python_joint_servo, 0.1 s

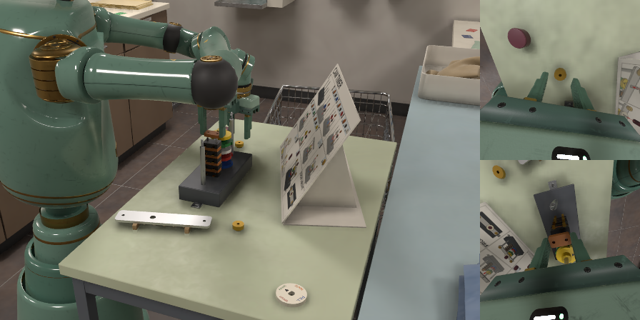R joints 101 36 -92 121 -123 107 -5, 393 -113 161, 0 0 -100, -83 55 0, 39. L joints 82 27 -87 88 108 -103 -42, 514 119 47, 0 0 -100, 69 -72 0, 46. Torso joints 307. Base. Camera 189 -1278 662, 20 87 -44, 97 -23 0
right.servo_j([1.757, 0.620, -1.605, 2.121, -2.141, 1.868, -0.081])
right.gripper.move(0.039)
left.servo_j([1.431, 0.469, -1.514, 1.541, 1.882, -1.806, -0.736])
left.gripper.move(0.046)
torso.move(0.307)
base.move(0.000, 0.000, 0.000)

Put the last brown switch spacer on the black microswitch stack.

right.servo_j([1.754, 0.620, -1.605, 2.126, -2.144, 1.868, -0.075])
right.gripper.move(0.028)
